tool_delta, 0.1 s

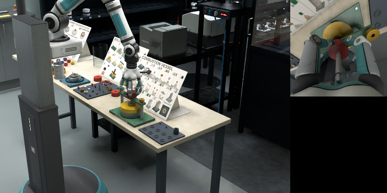R -70 853 2041, 0 100 0, -70 0 -72, 50, tips 0 -32 145, 30 -10 145, 19 27 145, -20 27 145, -32 -10 145. Base. Camera 1855, 0 40 92, 100 -1 0

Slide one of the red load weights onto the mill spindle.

R500499500500500500487t500499500i499500500m500500501r500500501l500500501
